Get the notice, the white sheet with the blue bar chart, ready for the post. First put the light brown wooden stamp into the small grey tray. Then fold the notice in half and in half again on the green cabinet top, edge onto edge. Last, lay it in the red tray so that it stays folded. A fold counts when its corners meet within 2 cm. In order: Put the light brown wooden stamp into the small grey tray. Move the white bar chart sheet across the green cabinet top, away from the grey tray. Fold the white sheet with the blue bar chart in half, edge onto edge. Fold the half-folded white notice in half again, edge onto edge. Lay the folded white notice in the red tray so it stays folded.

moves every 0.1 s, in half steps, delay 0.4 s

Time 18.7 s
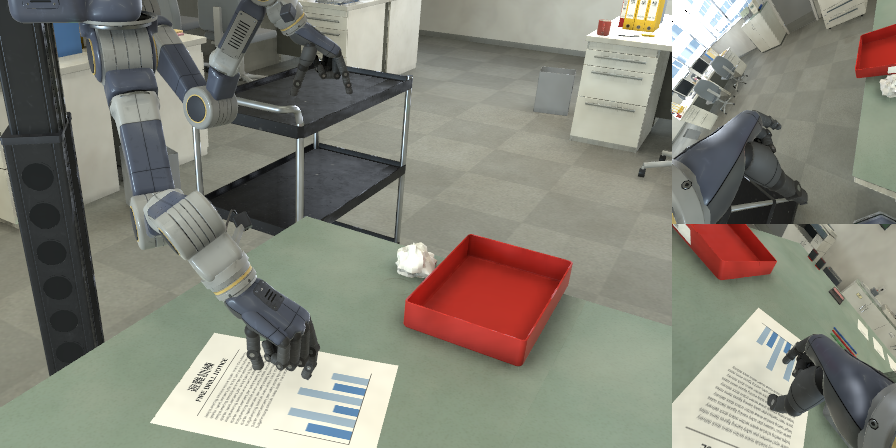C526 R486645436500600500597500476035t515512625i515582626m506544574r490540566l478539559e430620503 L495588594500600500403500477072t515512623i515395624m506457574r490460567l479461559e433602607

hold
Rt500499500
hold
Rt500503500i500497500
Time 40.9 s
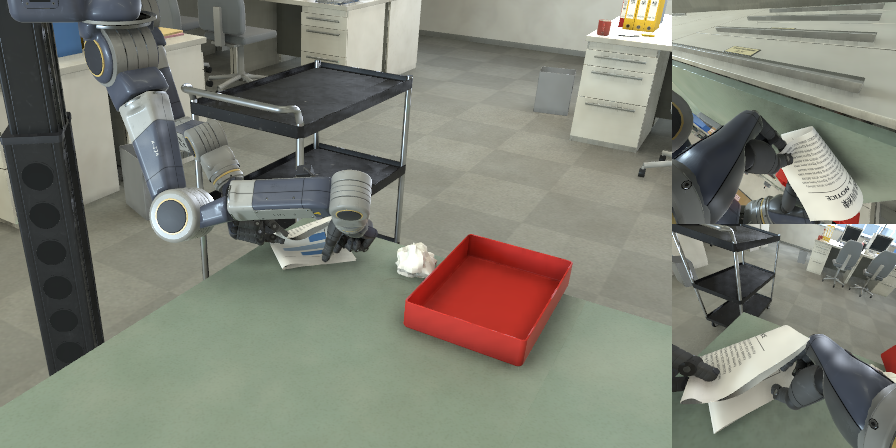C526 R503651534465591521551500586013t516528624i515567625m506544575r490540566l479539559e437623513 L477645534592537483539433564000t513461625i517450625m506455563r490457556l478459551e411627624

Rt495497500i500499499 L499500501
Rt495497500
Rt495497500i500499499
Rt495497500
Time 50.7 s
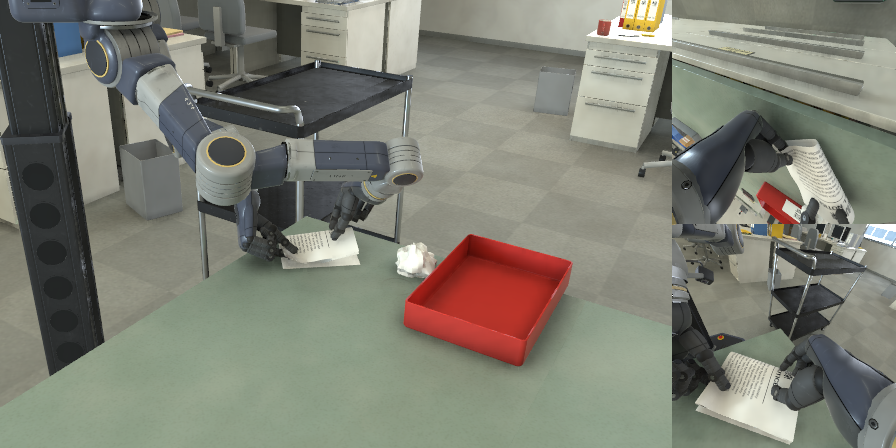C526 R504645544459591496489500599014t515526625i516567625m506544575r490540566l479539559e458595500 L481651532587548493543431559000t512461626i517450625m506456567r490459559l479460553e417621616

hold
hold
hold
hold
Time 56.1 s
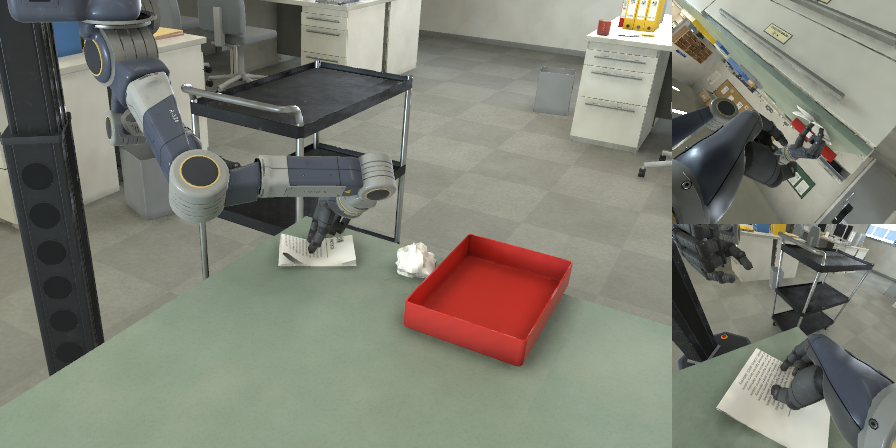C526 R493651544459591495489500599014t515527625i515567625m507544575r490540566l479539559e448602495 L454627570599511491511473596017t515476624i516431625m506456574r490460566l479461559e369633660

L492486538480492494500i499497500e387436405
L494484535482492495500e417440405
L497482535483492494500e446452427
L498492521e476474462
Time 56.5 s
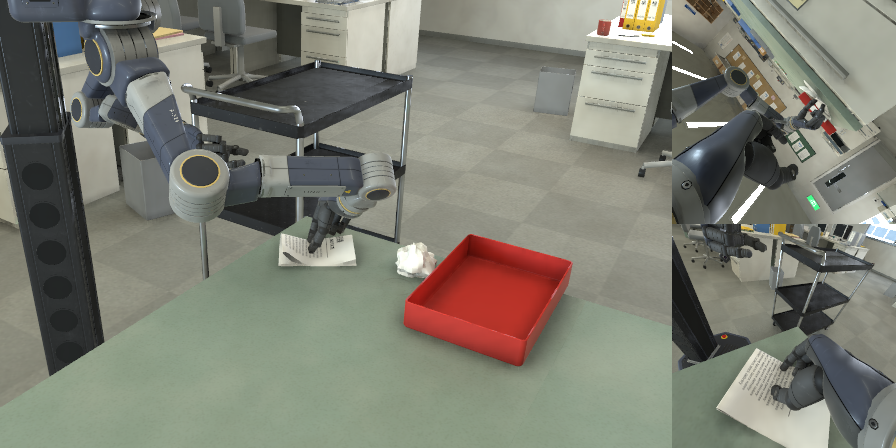C526 R493651544459591495489500599014t515526624i515567625m506544575r490540566l479539559e448602496 L452622585600503500500495600022t515479624i516427625m506456574r490460566l479461559e348624664

L500498508497498497500e495492488
Le500500497
Ri499502500 L500500500500500500500
hold
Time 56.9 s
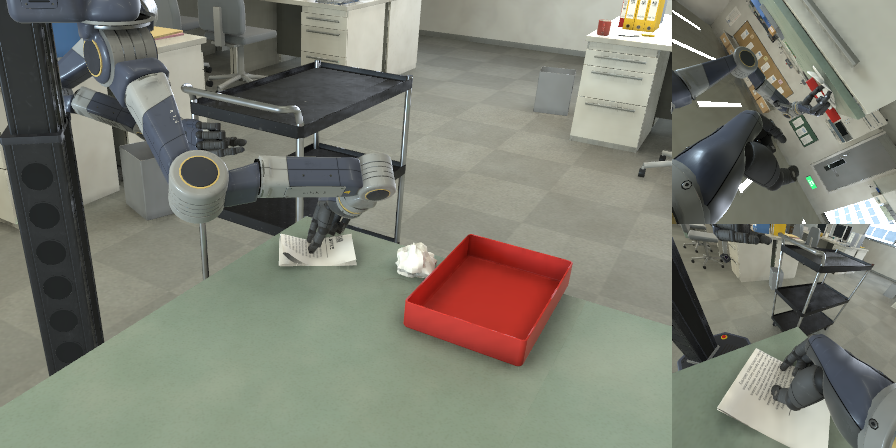C526 R492651544459591496489500599014t515527624i515568626m506544575r490540566l479539559e448602496 L451619593600500506494508600026t515481624i515425625m506456574r490460566l479461559e328611646

hold
hold
R497466500
R496430501
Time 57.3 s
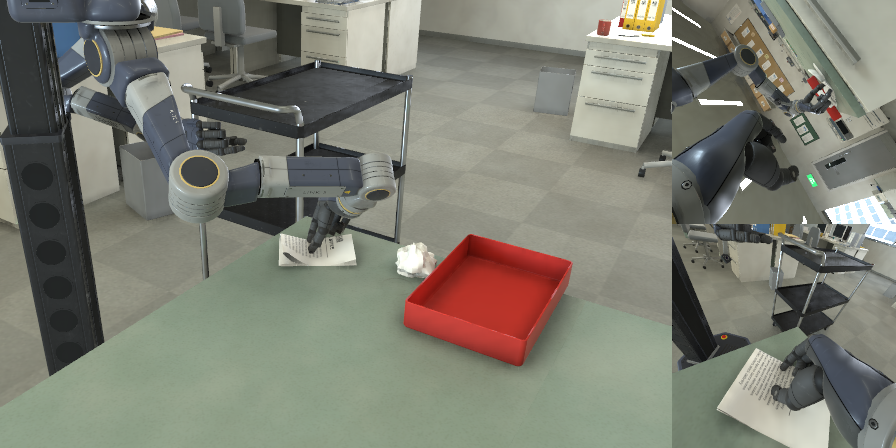C526 R492651544459591496489500599014t515526624i515568626m506544575r490540566l479539559e448602495 L451619593600499506494509599026t515481624i515425625m506456574r490460566l479461559e328610645

R484420501t501500500i500499500
R469434499t502501500e486474470
R445464499e466478461
R431496499e447504470
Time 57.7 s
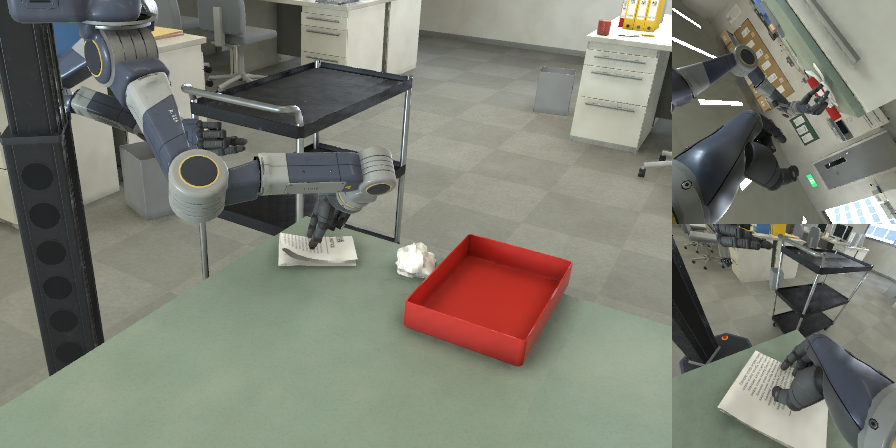C526 R492646544459591496489500599016t513525625i515569626m506544575r490540566l479539559e448601495 L451619593600500506494509599026t515481624i515425625m506456574r490460566l479461559e328611646

R450528500e457522489
R482550501e479524503
R497556503e491520511
R500552503e493518510
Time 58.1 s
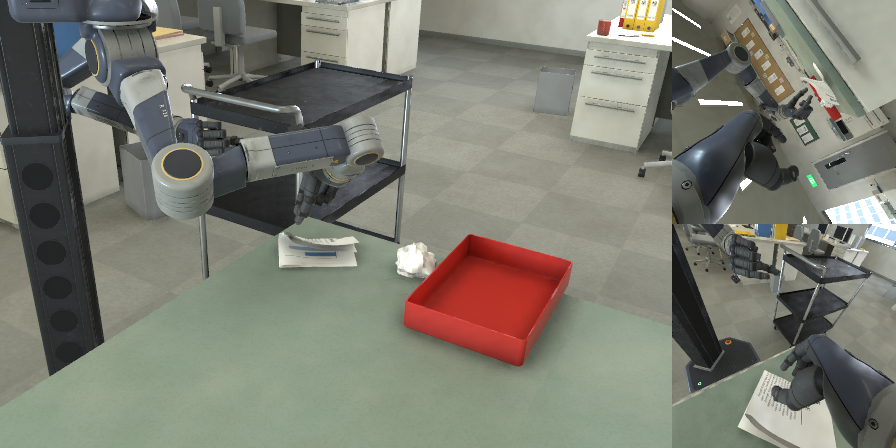C526 R484635543460591495489500599015t514526625i515568626m506544575r490540566l479539559e444597489 L451619593600499506494509599026t515481624i515425625m506456574r490460566l479461559e328610646

R497544503e494516508
R496536501e496512507
R496520501
hold
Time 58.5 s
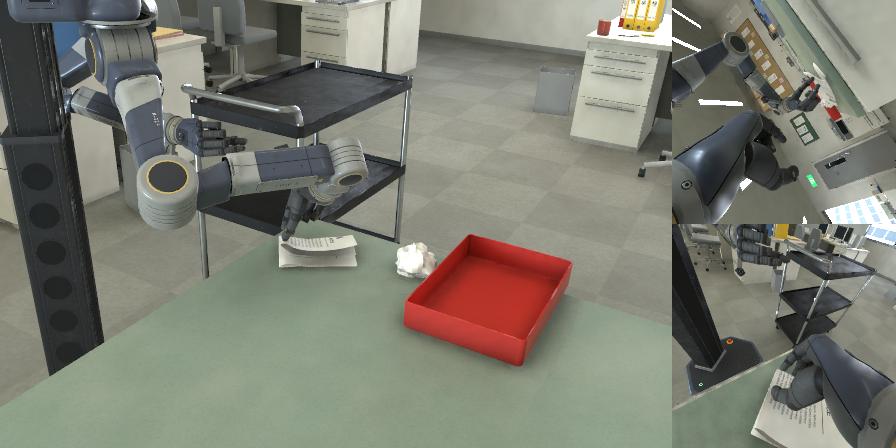C526 R480645543459591496489500599015t514526625i515568626m507544575r490540566l479539559e438601488 L451619593600499506494508599026t515481624i515425625m506456574r490460566l479461559e328610645

Rt500501500
hold
hold
hold
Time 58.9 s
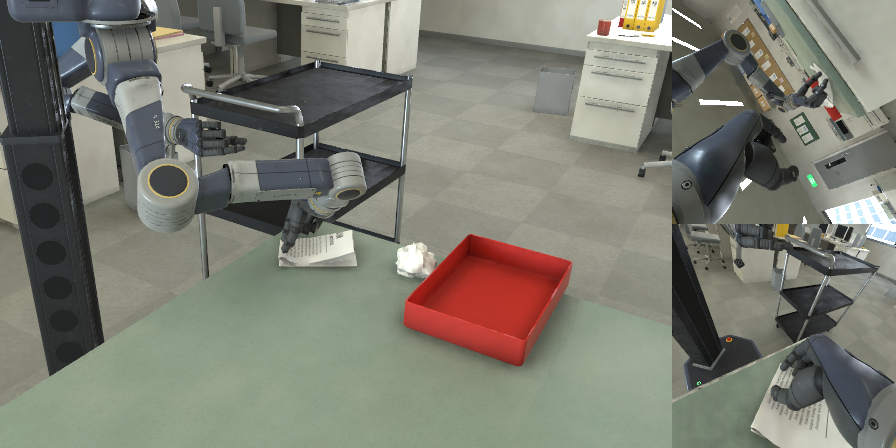C526 R479651544459591496489500599015t515526624i515567626m507544575r490540566l479539559e437604490 L451619593600499506494509599026t515481624i515425625m506456574r490460566l479461559e328610645

hold
Rt499502500
R497504500
R497468500
R500426500i500499499
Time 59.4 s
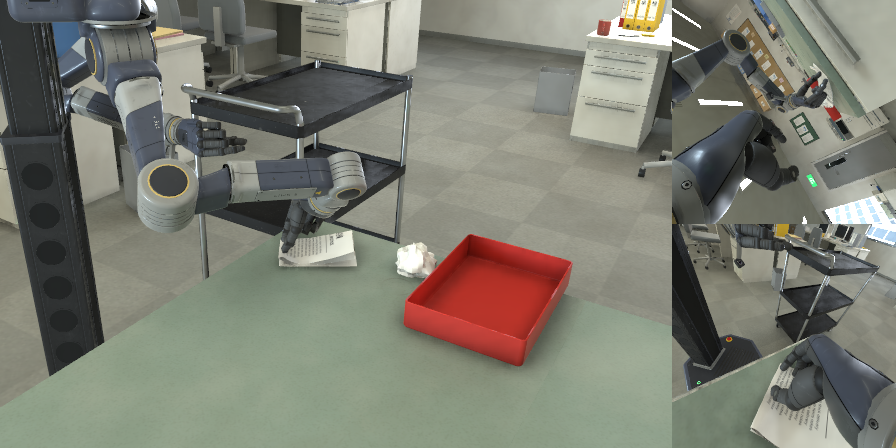C526 R479651544459591496489500599015t515525625i515567626m506544575r490540566l479539559e437604490 L451619593600499506494509599026t515481624i515425625m506456574r490460566l479461559e328610645

R508406500e519464485
R520412504t500499500e532448484
R549444509i500501501e555440498
R582480511i500501501e573452522
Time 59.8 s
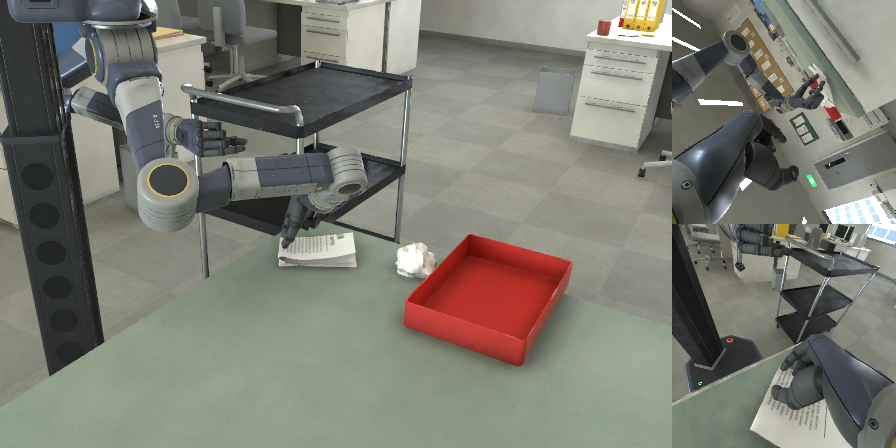C526 R480646543459591496489500599014t515527625i515568626m507544575r490540566l479539559e437603489 L451619593600500506494508599026t515481624i515425625m506456574r490460566l479461559e328610645

R601498512e583464545
R601500512e580468557
R569502510e552478544
R530506505
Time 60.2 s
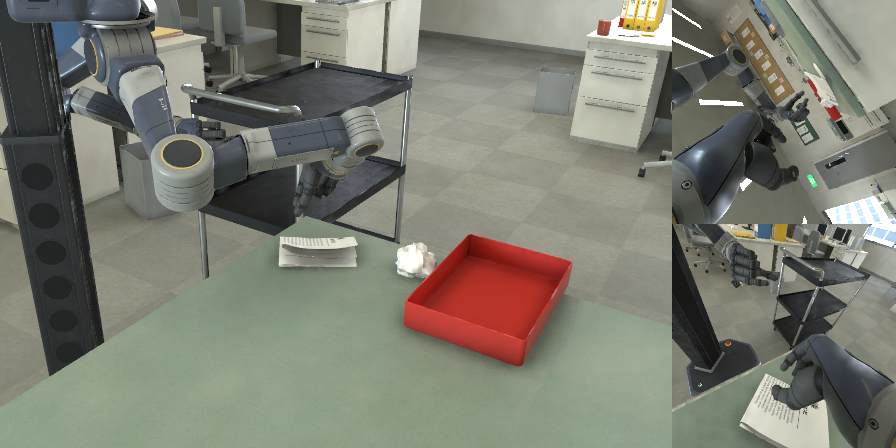C526 R488631544459591496489500599014t514527625i515567625m506544575r490540566l479539559e445593487 L451619593600499506494508599026t515481624i515425625m506456574r490460566l479461559e328610645

R506504500
R499500499
hold
hold
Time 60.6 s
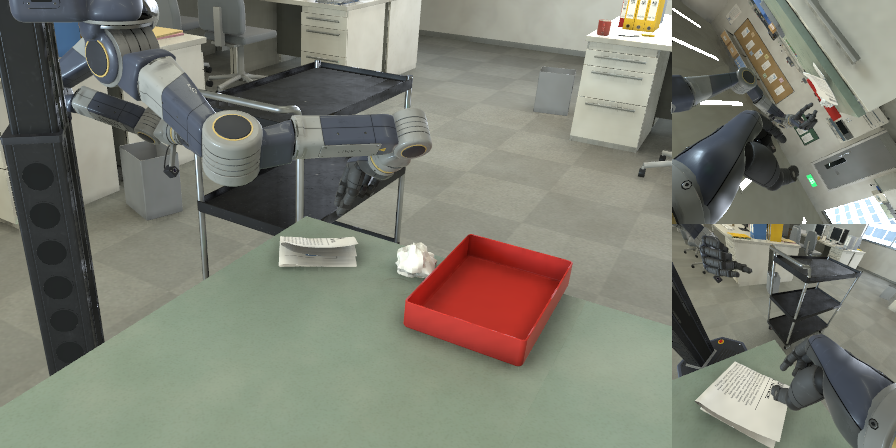C526 R506631546458591496489500599014t514526625i515567626m506544575r490540566l479539559e461586497 L451619593600500506494509599026t515481624i515425625m506456574r490460566l479461559e328610645

hold
hold
Rt501499500i500501500
Rt500492501i500510501m499500507r500500503l500500501
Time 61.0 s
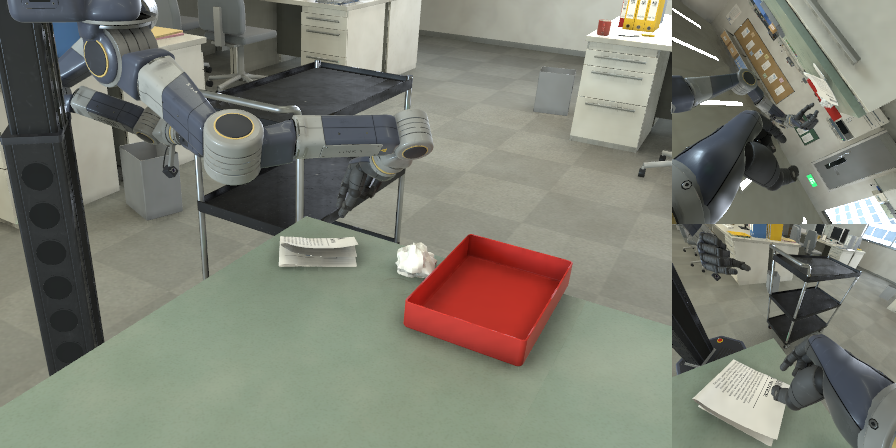C526 R507632546459591496489500599014t514526625i515567626m506544575r490540566l479539559e462586498 L451619593600499506494508599026t515481624i515425625m506456574r490460566l479461559e328610645

Rt500479502i501522502m498507529r499501523l502496511
Rt500470500i503532499m497534547r497524549l500507536
Rt501471498i504525498m497554541r495550552l495538547
Rt501480497i505517497m499550522r498563532l491566531
Rm501527504r500546508l493553510
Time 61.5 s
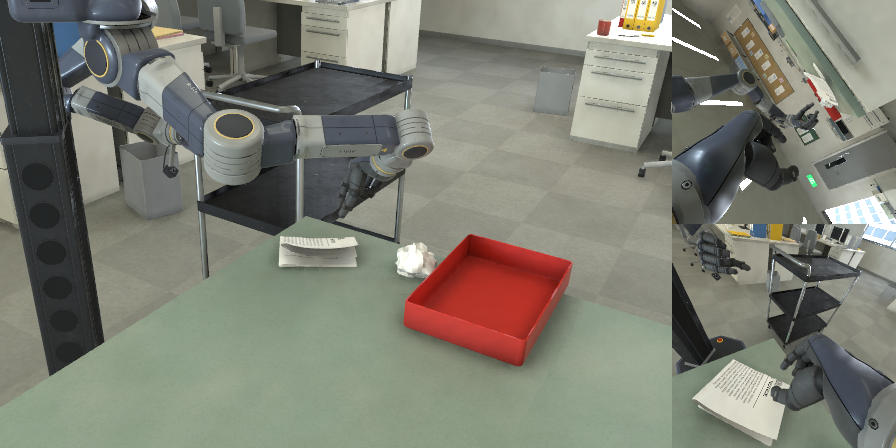C526 R507632546459591496489500599021t515522625i515573626m506544579r490540568l479539560e462586498 L451619593600499506494508599026t515481624i515425625m506456574r490460566l479461559e328610645

Rm501515500r502519499l498528495
Rr501508498l500511495
Rl500506497
R496502501500502497500t499510501i500491501m500491500r500495499l500492503
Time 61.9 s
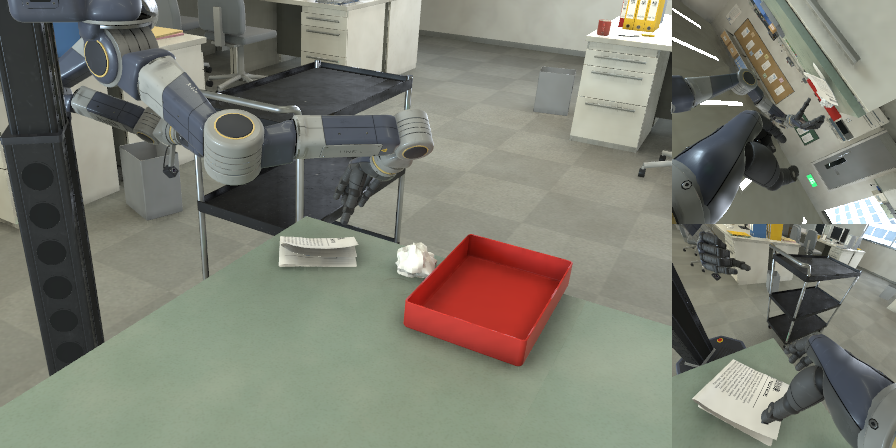C526 R507632546459591496489500599094t515491624i520604625m503596626r486593624l473585609e462586498 L451619593600499506494508599026t515481624i515425625m506456574r490460566l479461559e328610645

R493506501500502489500t499516501i500486501m500489500r500488500l500489505
R492508500502502485500i500486501m500489500r500488500l500489504
R490508501502502482500t500512500i500489500m500489500r500487500l499489501
R489510502502502482500t500512500i500489500m500488500r500488500l500490500
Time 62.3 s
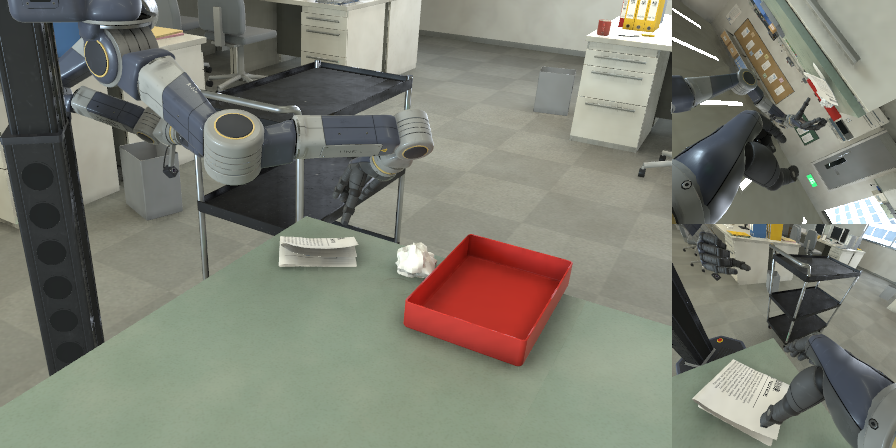C526 R507632546459591496489500599096t516489623i521605624m504605626r488606621l472601604e462586498 L451619593600499506494508599026t515481624i515425625m506456574r490460566l479461559e328610645

R489510502502502482500t500514500i500490500m500488500r500488500l500490499
R489510502502502482500t500512500i500489500m500488500r500488500l500490499
R489510502501502483500t500510500i500489500m500488500r500488500l500496500
R490514501502502485500t500509500i500488500m500487500r500488500l500494500e472512485
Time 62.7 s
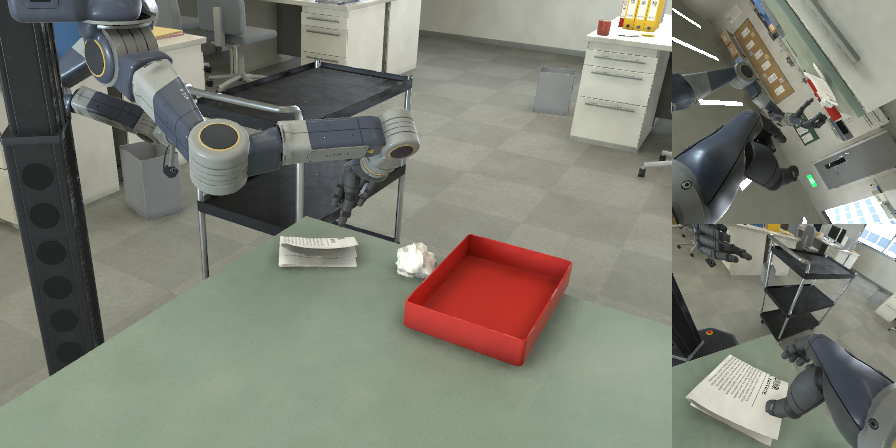C526 R506634546471596497491500600068t515506624i521588626m504590626r488590621l472583610e457588494 L451619593600499506494508599026t515481624i515425625m506456574r490460566l479461559e328610645

R493524501502502487500t500501499i500498499m500499499r500494500l500499500e472514488
R496534501502502490500t500499500i500497500m500498500r500499500e480520496
R499546501t500499500i500498500m500499500r500498500l500499500e488522505
R499552501t501505500i500494500m500495500
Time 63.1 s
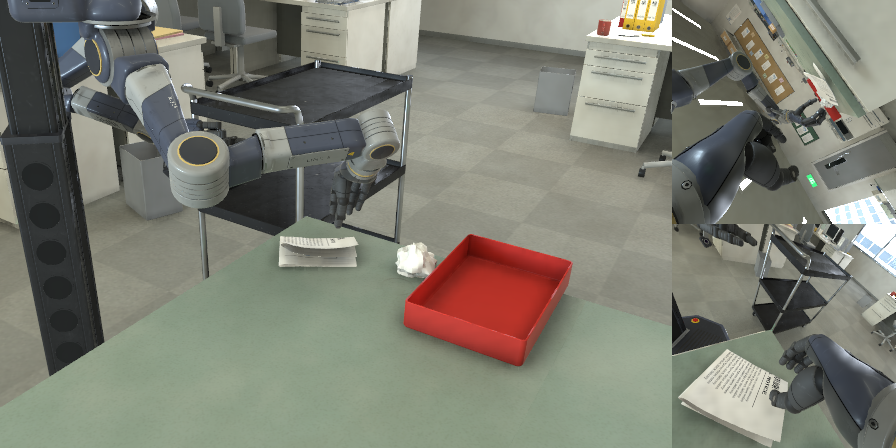C526 R504637546484599499493500600039t515520624i521574626m504575626r488574621l472573609e450592490 L451619593600499506494508599026t515481624i515425625m506456574r490460566l479461559e328610645

R499546501t500501500i500498500m500498500r500499500
R496534501t500502500i500498500m500499500r500496500l500496500
R496516501t500505499i500496499m500498499r500494500l500494500
Rt501510498i500494499m500498500
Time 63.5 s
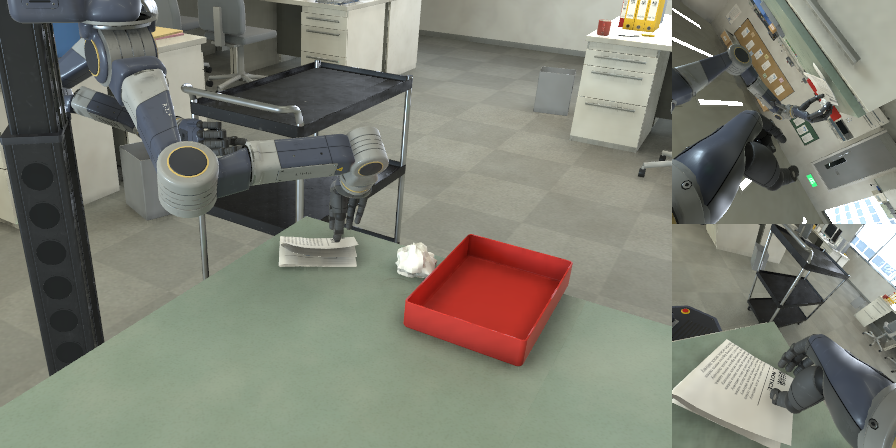C526 R504646546489599500494499600033t515522624i521569626m504571626r488570621l472571609e446596489 L451619593600499506494508599026t515481624i515425625m506456574r490460566l479461559e328611646

Rt501512498m500497500
Ri500495499
Rr500498500l500499500
Rt500504500m500497501r500498500l500498500
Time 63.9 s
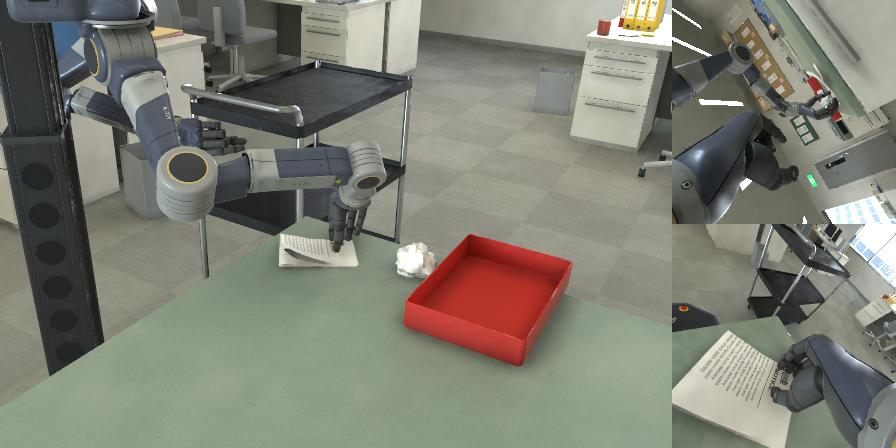C526 R504651546490599500494499600028t515524624i521565625m504568624r488565622l472566609e445599491 L451619593600499506494509599026t515481624i515425625m506456574r490460566l479461559e328610645

Rt500501500r500498500l500497500
Rt500499500i500501500
Rt500498500i500501501r500498500l500498500
hold
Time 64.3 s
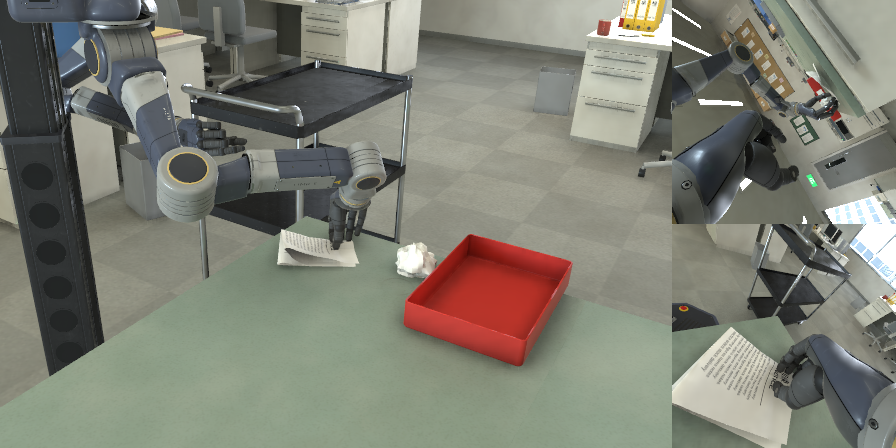C526 R504651547490599501494499600016t516532623i521561624m504567624r488562621l472564609e445599491 L451619593600499506494509599026t515481624i515425625m506456574r490460566l479461559e328610645

Rt499498501
Ri500501500
R499500496t499498501
R499468496r500499500l500499500
R500434497e509468486
R497416500i500503500m500501500r499501500l500501500e511460482
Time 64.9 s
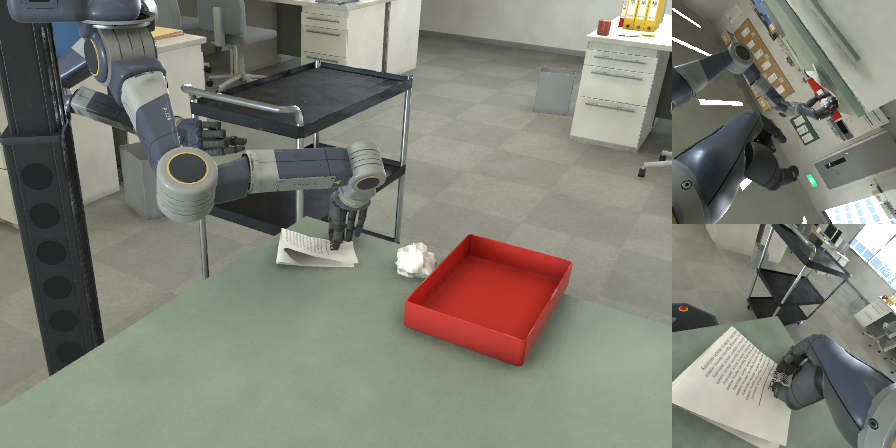C526 R504651547490599501494499600017t516531623i521560625m504565624r488559621l472561609e445599491 L451619593600499506494509599026t515481624i515425625m506456574r490460566l479461559e328610645

R489424502t500497500i500506500m500503500r500507500l500508500
R479454501
R475482499i500503501r500508500l501508500
R479496501r500504500
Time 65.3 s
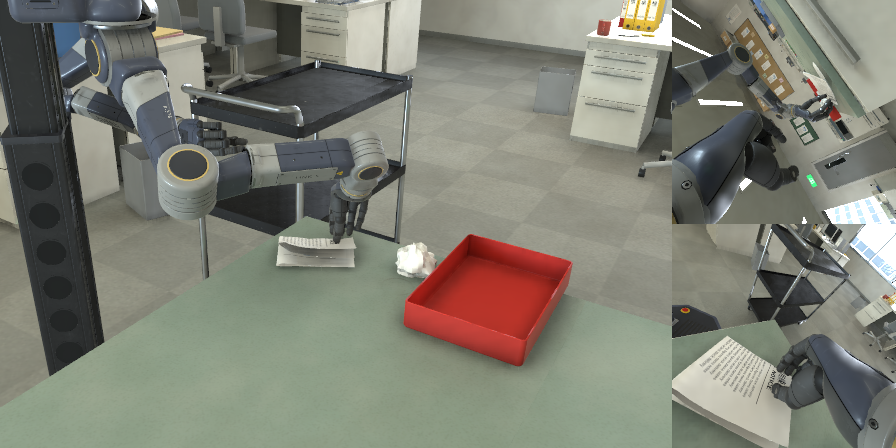C526 R505644546489599500494499600019t515529624i521561625m504564625r488559621l472560609e446596489 L451619593600499506494508599026t515481624i515425625m506456574r490460566l479461559e328610645

R486500502
R493500501
hold
hold
